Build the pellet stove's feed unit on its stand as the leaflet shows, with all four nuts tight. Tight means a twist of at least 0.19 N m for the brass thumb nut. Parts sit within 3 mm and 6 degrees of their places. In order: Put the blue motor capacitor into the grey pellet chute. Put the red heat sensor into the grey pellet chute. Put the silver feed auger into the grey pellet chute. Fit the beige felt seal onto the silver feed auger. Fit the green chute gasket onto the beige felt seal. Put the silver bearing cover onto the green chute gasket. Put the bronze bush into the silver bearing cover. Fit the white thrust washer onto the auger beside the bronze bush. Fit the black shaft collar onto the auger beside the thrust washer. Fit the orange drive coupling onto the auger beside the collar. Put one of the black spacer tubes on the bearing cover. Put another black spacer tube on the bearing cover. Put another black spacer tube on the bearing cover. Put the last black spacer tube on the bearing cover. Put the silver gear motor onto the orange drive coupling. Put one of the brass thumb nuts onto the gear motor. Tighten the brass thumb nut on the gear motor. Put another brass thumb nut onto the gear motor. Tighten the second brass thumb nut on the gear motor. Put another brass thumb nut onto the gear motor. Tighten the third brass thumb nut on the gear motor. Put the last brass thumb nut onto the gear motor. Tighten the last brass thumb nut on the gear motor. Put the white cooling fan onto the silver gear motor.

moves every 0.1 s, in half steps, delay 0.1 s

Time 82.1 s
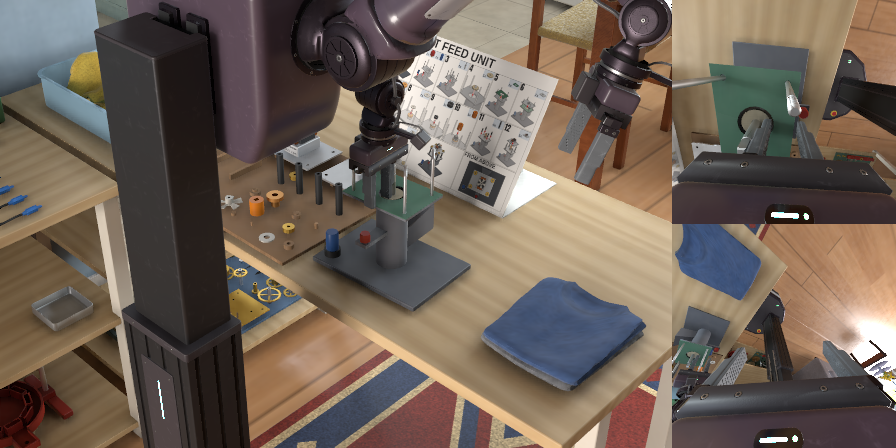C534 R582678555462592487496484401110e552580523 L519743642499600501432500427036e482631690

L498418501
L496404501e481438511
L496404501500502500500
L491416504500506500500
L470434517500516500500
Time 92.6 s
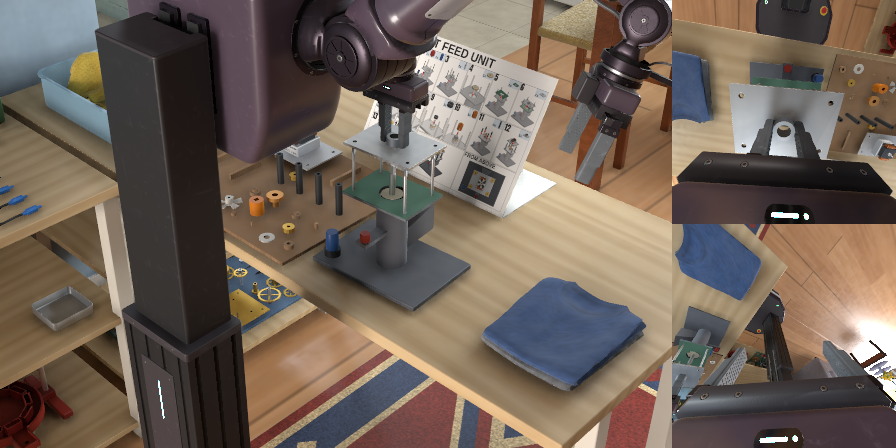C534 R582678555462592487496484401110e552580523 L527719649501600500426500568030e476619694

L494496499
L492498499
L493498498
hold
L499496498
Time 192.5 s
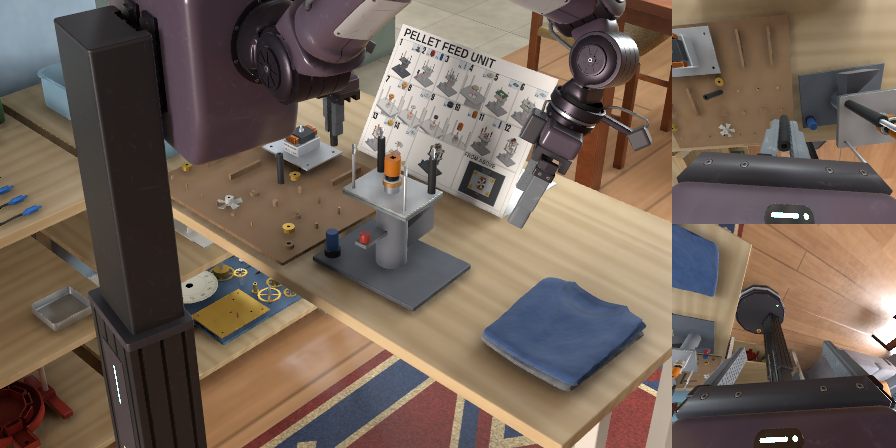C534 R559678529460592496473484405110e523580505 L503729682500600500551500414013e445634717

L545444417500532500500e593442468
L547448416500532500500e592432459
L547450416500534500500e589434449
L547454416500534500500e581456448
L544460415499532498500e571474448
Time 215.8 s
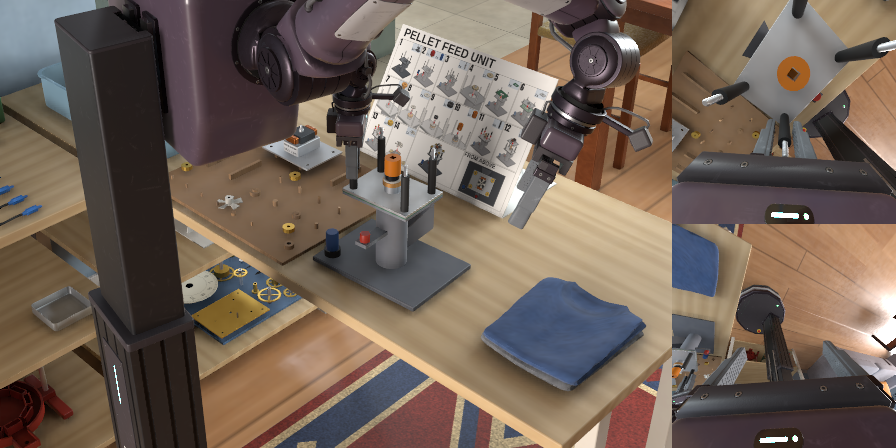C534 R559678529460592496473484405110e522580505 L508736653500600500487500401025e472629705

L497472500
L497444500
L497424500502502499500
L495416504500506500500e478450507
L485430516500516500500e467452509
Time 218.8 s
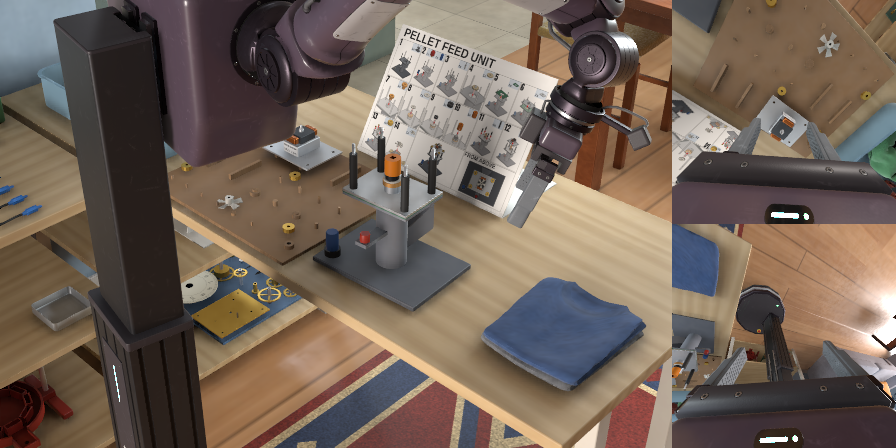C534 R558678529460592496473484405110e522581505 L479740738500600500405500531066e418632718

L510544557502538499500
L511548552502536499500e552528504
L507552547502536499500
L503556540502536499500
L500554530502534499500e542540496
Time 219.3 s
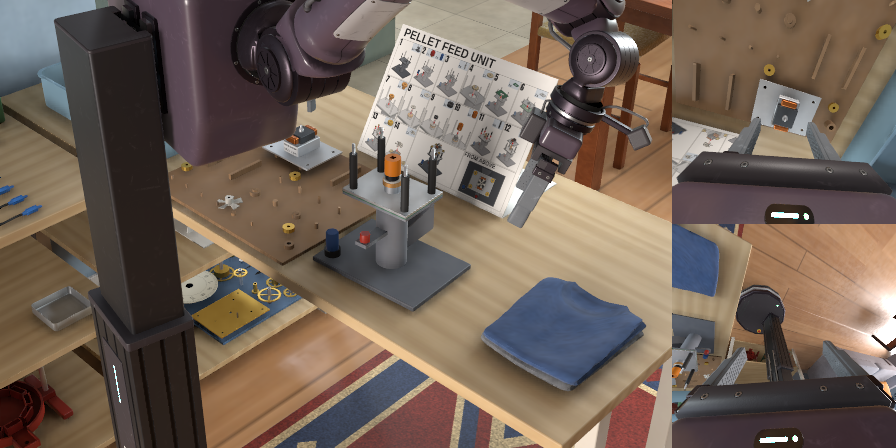C534 R558678529460592496473484405110e522581505 L481754752500600500421500562066e432639718

L494546519500528500500
L494526509502516499500
L497506502
hold
hold
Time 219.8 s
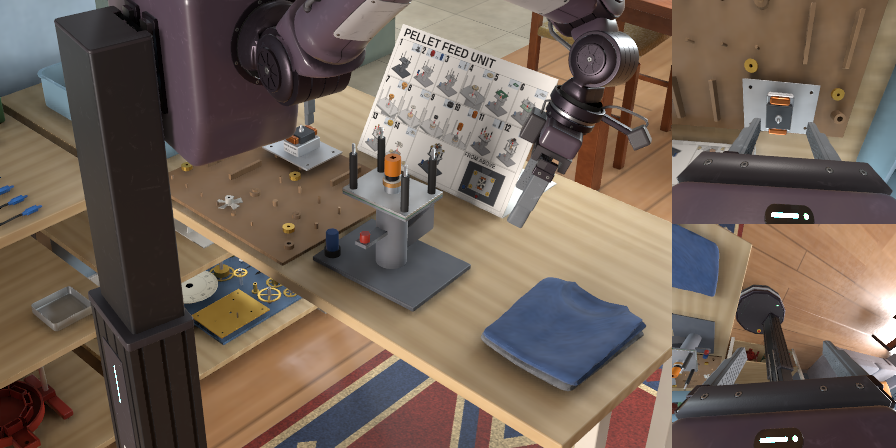C534 R558678529460592496473484405110e522581505 L481760755501600501431500572066e435643718

hold
hold
L500498497
hold
L499498496
hold
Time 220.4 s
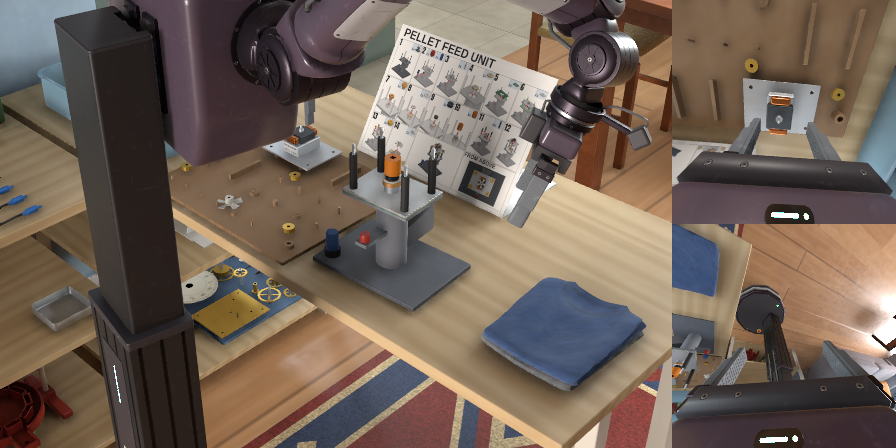C534 R558678529460592496473484405110e522581505 L481760755501600501430500572066e435643718

hold
hold
L505514496
L511530494498502501500
L508542494
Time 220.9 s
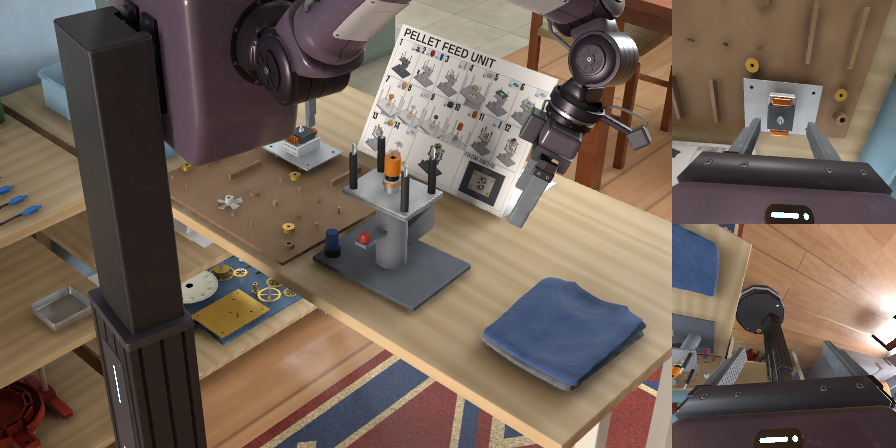C534 R558677529460592496473484405110e522581505 L482764754500600500431500572066e438645717

L502548496
L498552497502500499500
L499550498
L499538498
L499522498
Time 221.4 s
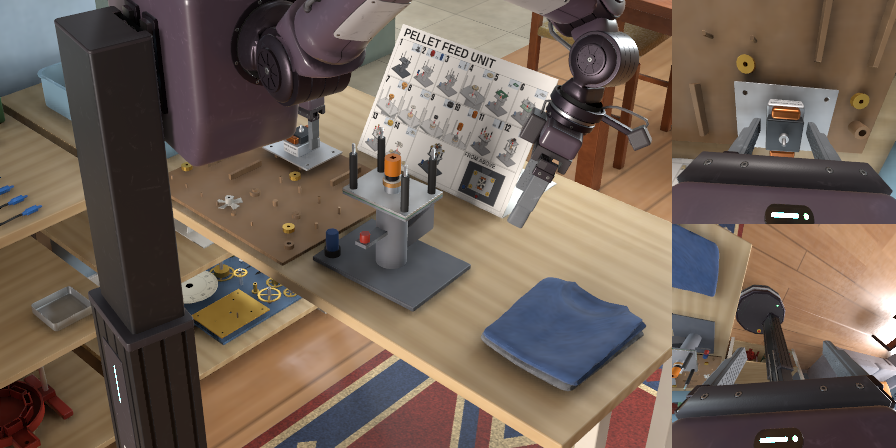C534 R558678529460592496473484405110e522581505 L483777754500600500431500572066e445655713

L499510498
hold
hold
L498498497500500500464
hold
hold
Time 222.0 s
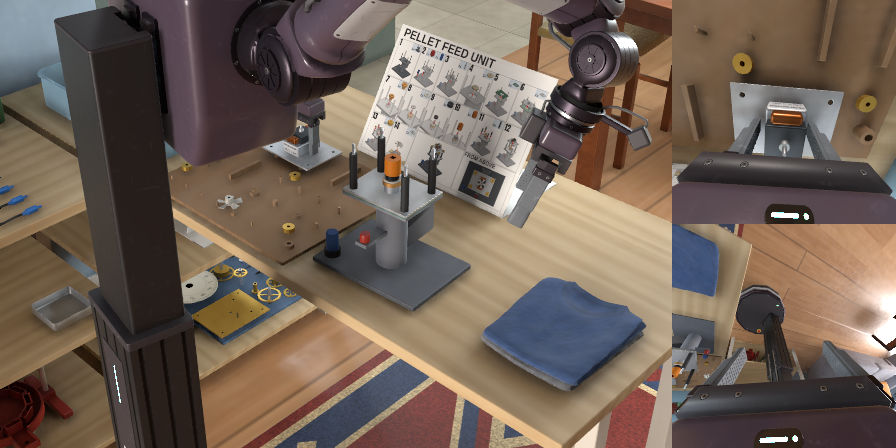C534 R558678529460592496473484405110e522581505 L483779754501600500431500572063e445656713

hold
hold
hold
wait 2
L499474498
L500450497
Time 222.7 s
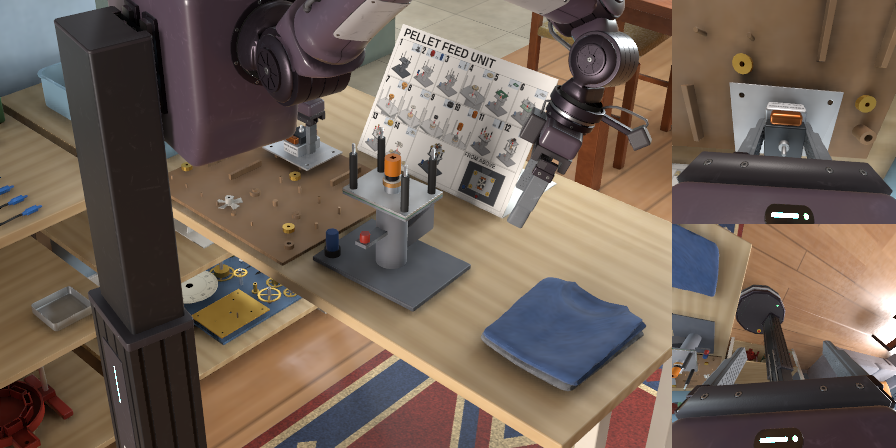C534 R559678529460592496473484405110e522581505 L483778754500600500431500573050e444655714

L505418496
L508394484
L517388470500498500500
L524394455
L530404443500498500500e476452505
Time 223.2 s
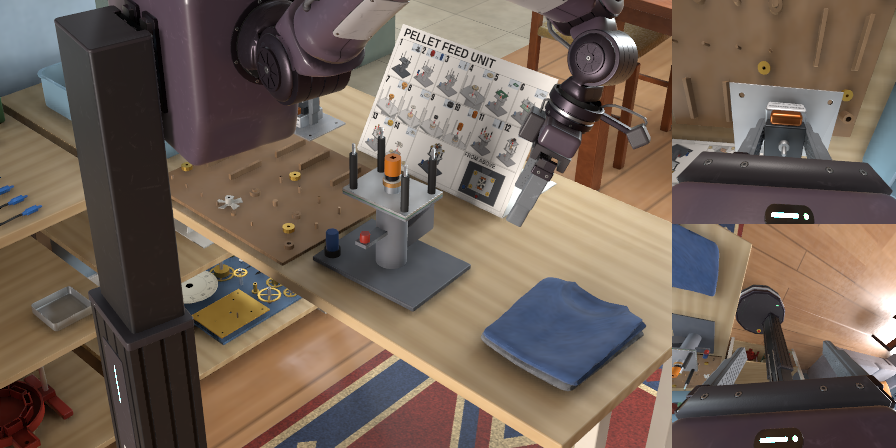C534 R558677529460592496473484405110e522580505 L486754748500600500431500572050e433640718

L534410435
L535418427
L533424423
L532430419499498498500
L534434415
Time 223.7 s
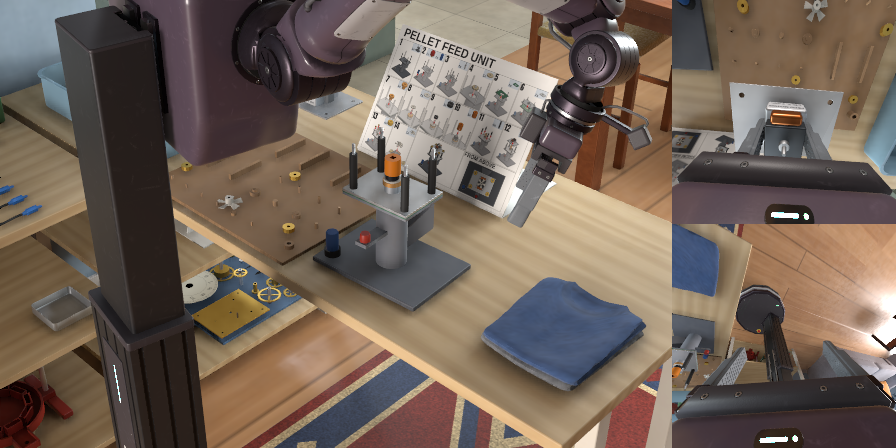C534 R558677529460592496473484405110e522580505 L495733729501600500430500571050e428632719

L532438412500498500500
L531442407e529478499
L530448403e538480497
L532452402e546476496
L531454400500498500500e554464492
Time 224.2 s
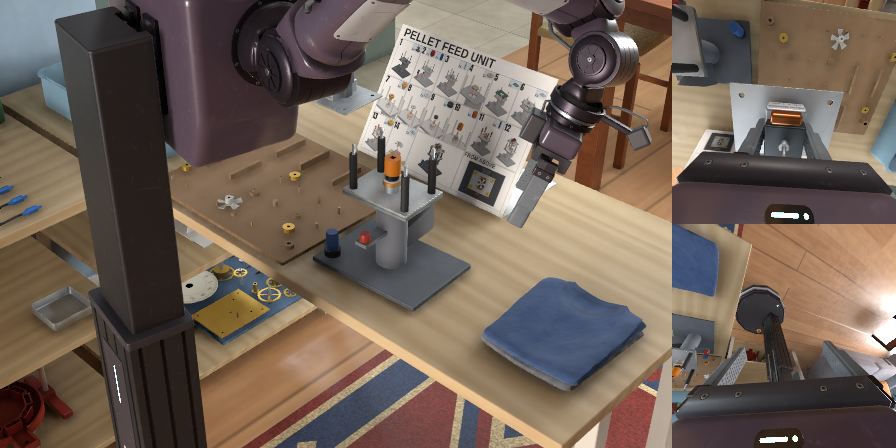C534 R559677529460592496473484405110e522581505 L504720704500600501429500570050e435627718

L528456400e562454486
L525462399e564460482
L527464398499498498500e573460474
L526470397e575466470
L524474398e575480467
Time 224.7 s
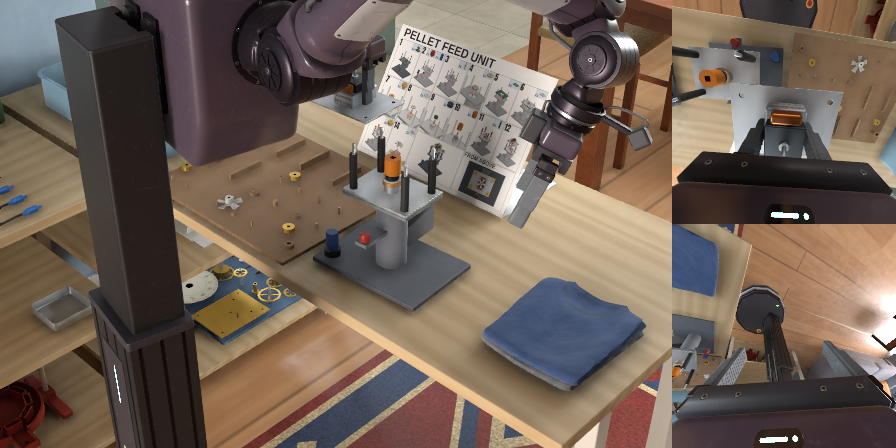C534 R559678529460592496473484405110e522580505 L512711676501600501427500569050e453616713

L525482399e577484460
L526488404e579476452
L524498415500498500500e573482451
L521508430e562500459
L518514447e549510466
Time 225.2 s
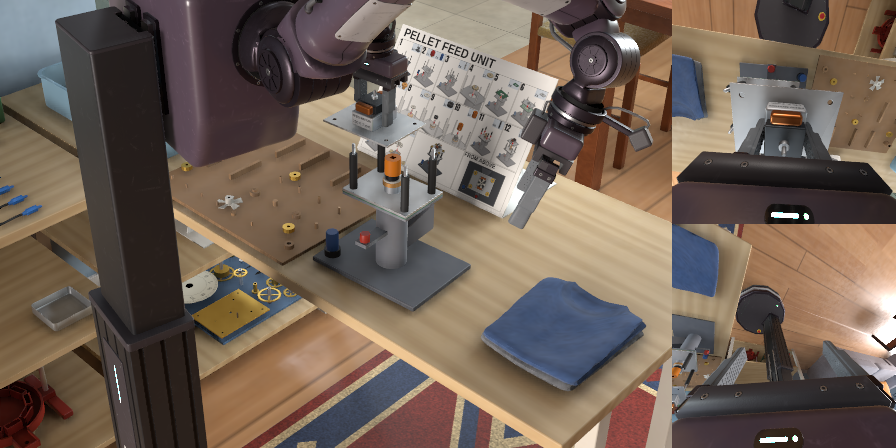C534 R559678529460592496473484405110e522581505 L520711652500600501427499568050e473613701

L513516460e537514475
L509514476e527514480
L505510486e518510487
L501502494e508504494
Le503500498
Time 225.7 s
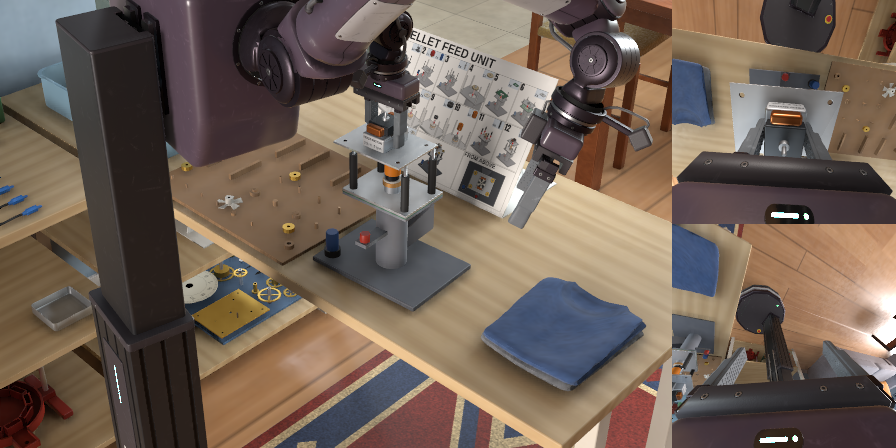C534 R559678529460592496473484405110e522580505 L523716645500600501427500568050e479616697

L497492500
hold
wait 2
L495492504
hold
hold
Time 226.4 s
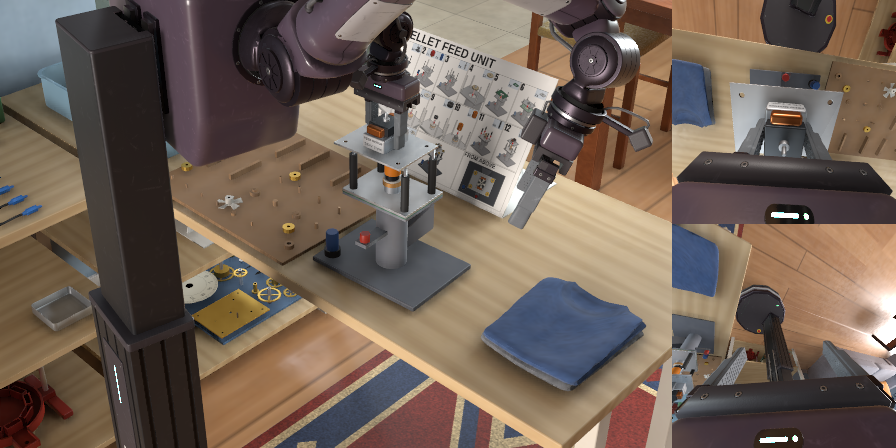C534 R559678529460592496473484405110e522580505 L523716646500600501427500568050e479616697

hold
hold
L500494503
L503494508
L503494510
L503494510
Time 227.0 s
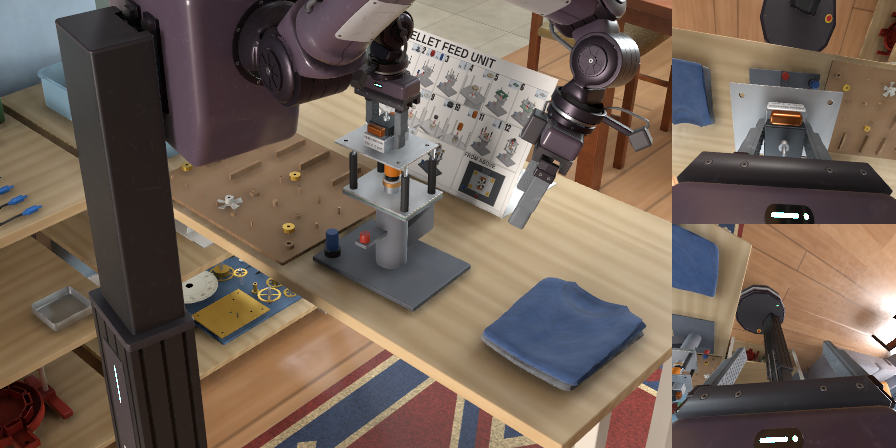C534 R559678529460592496473484405110e522580505 L524716647500600501427500568050e479616697

L504494509
L503494508499500498500
L503494508
L503494508
L503494508
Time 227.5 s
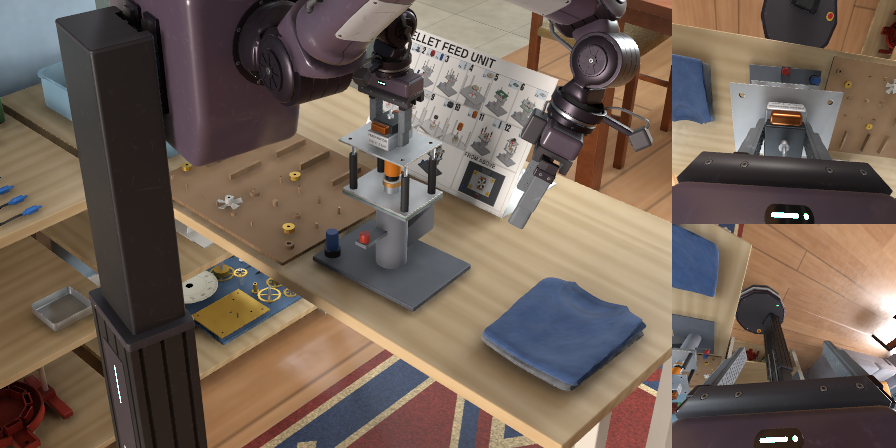C534 R559678529460592496473484405110e522580505 L526717649501600500427501568050e478616698

hold
L497494502
L497496502
L497500500
L497502500
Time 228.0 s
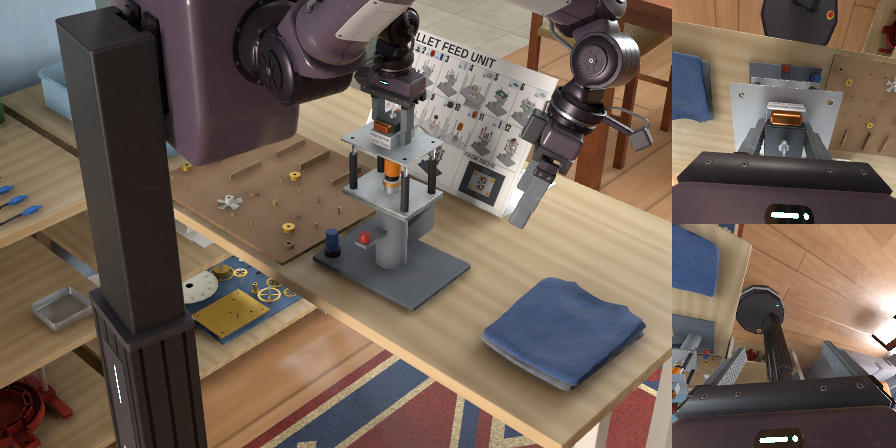C534 R559678529460592496473484405110e522580505 L526717650501600500427501568050e479617698

L497502500
L498502501
L497502500
L496506501
L494506502
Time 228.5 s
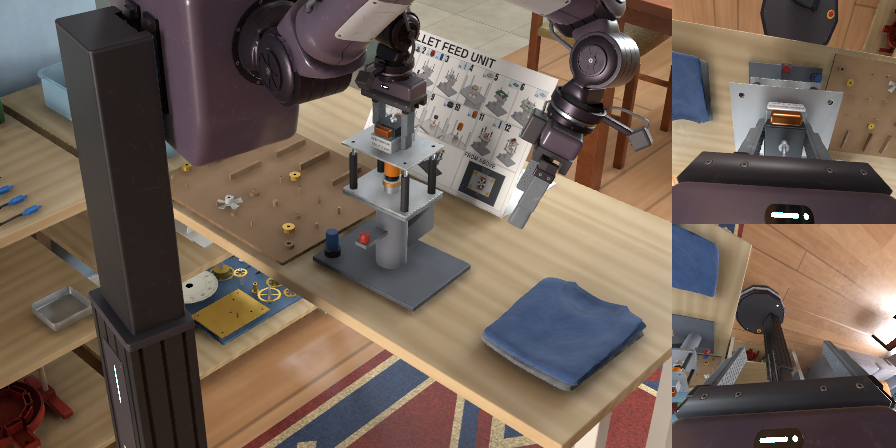C534 R559678529460592496473484405110e522580505 L526720649501600500427500568050e479618698

L494504502
L496504501
L494504502
L494502502
L495502504
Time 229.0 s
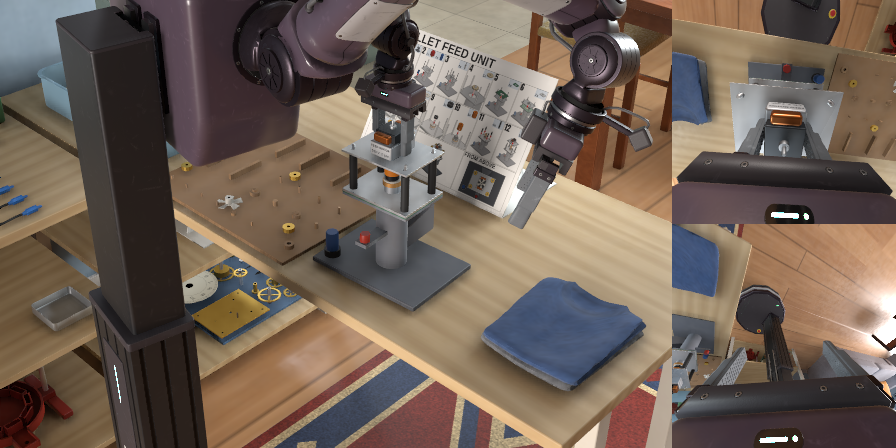C534 R559678529460592496473484405110e522580505 L526723649502600500427501568050e479620698

L497504502e508500491
Le507498492
hold
hold
L494500502499500498515
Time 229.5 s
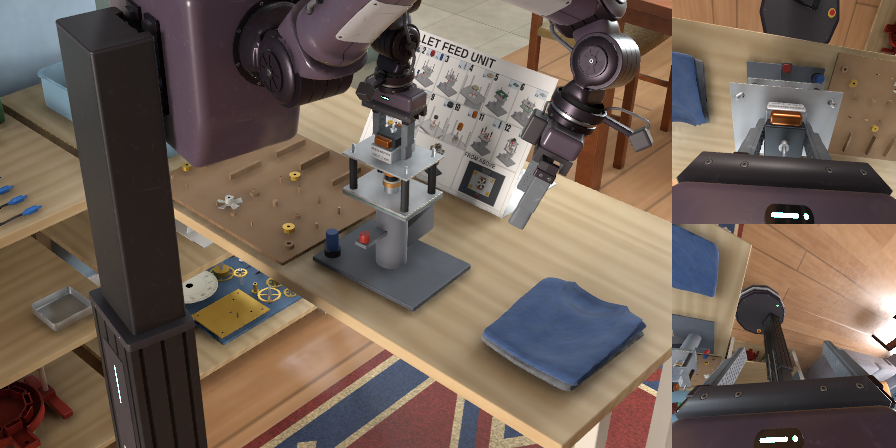C534 R559678529460592496473484405110e522581505 L527724650501600500427500568050e480620697

L494500502500500500511
hold
hold
hold
L497500500
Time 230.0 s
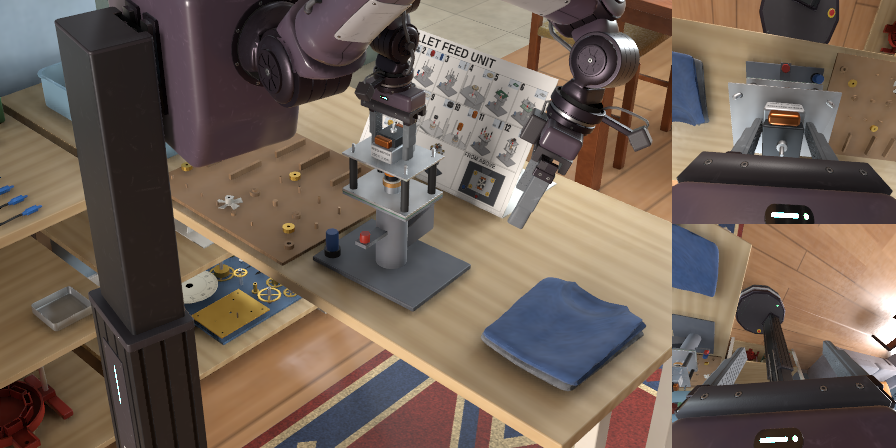C534 R559678529460592496473484405110e522581505 L526724650501600500427500568061e480620697

hold
hold
hold
hold
hold
L497474500
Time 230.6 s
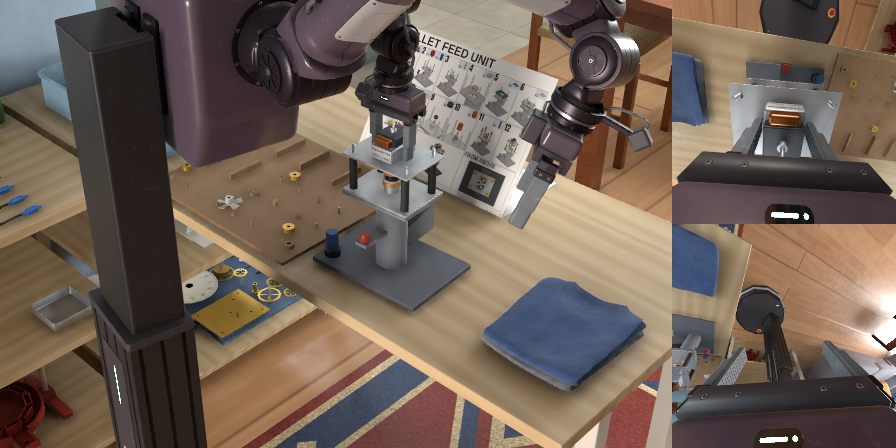C534 R559678529460592496473484405110e522581505 L526724650501600500427500568061e480620697

L497444500
L496422501500496500500
L492418503500492500500e478456507
L478434514500478500500e471464511
L462458526500460500477e459474523
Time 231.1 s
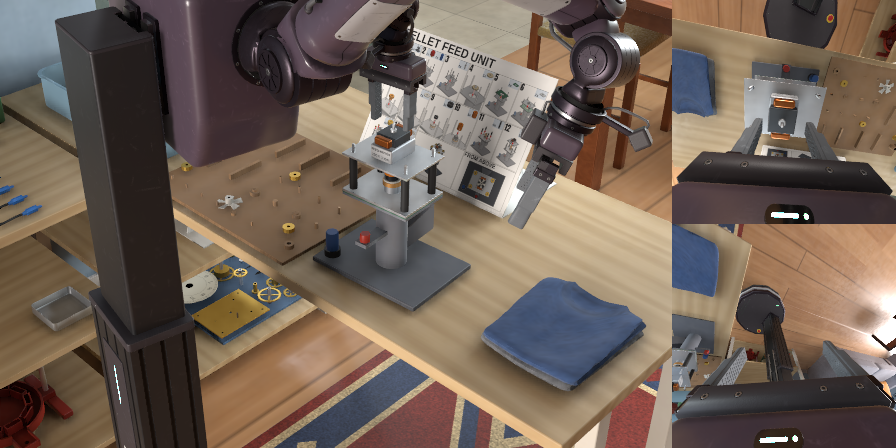C534 R559678529460592496473484405110e522580505 L524706651501600501421500562061e474610700

L441482538498444501500e446490535
L427500549498434501500e433492540
L419514555500428500500e426494537
L415524553500426500500
L415534550500424500500
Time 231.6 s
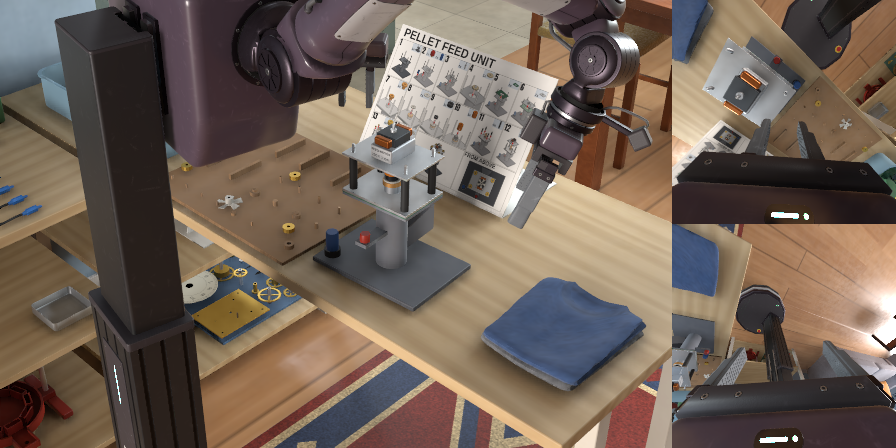C534 R559678529460592496473484405110e522581505 L506707664501600500400501504038e454610710

L418542548501424502500
L423548544500426503500
L426556542498426501500
L432568536500424500500
L440576527500424500500
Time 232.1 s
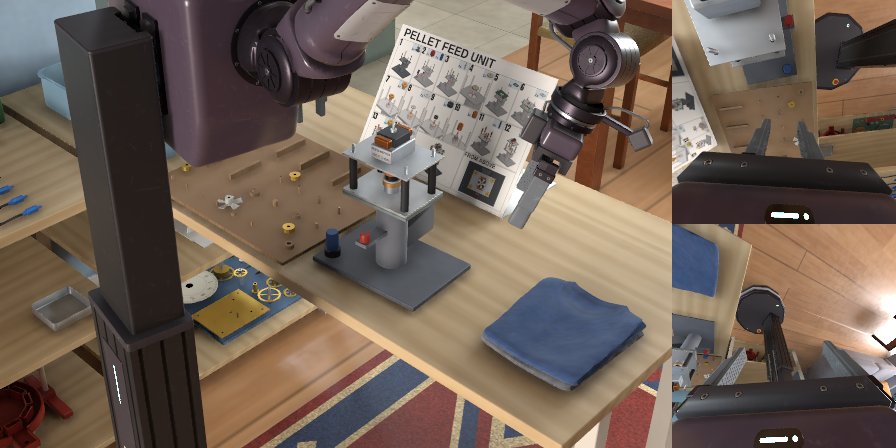C534 R559678529460592496473484405110e522581505 L485722676500600500423500436038e432623718

L453580517500430500500
Re504500502 L464580512500436500500e474558502
L473570507501446502500e482552503
L478552504500458500500e487532500
L487526502502476499500
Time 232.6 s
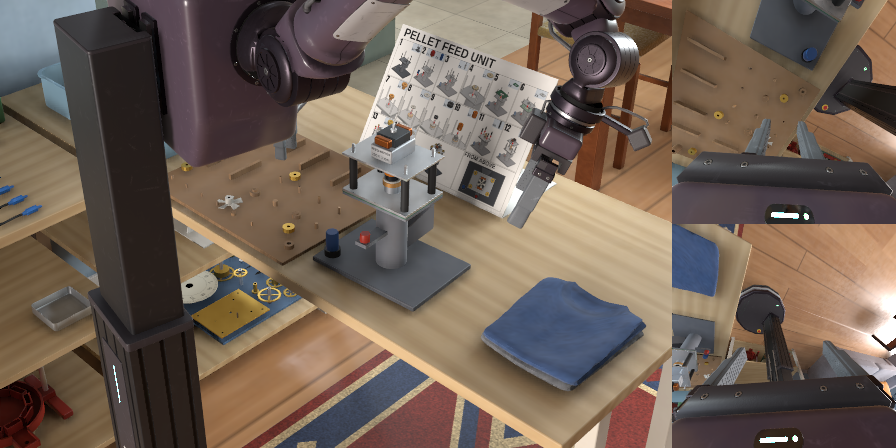C534 R559678529460592496473484405110e522581505 L476742679499600500469500405038e425635718

hold
hold
hold
hold
hold
L499500498
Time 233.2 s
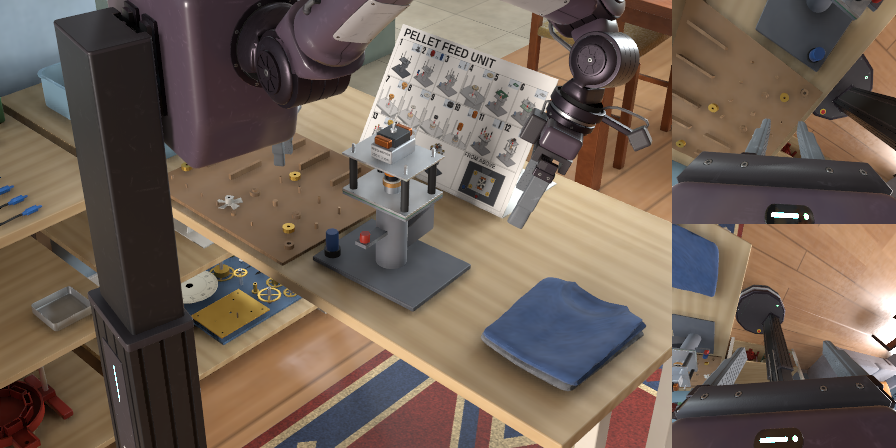C534 R559678529460592496473484405110e522581505 L476743679499600500472500404038e425636718

L500500497
hold
hold
hold
R497502500 L497502500
R497512500e507512502 L497514500e500512500
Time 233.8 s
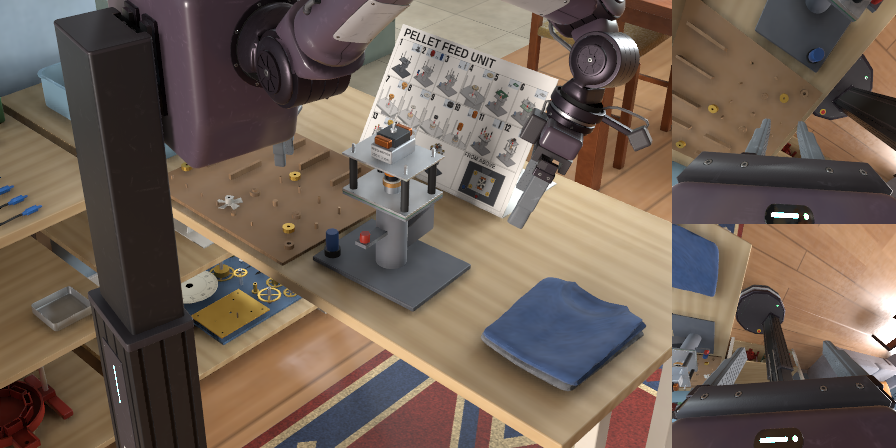C534 R559678529460592496473484405110e522581505 L476743679499600500472500404038e425636718

R497528500e505526504 L497528500e500528500
R497540500e505540504 L498540501e500540500
R497548500e507548500 L498550501e503546500
R497548500e507546500 L497548500e504544499
R497542500e504542502 L497542500e503540500
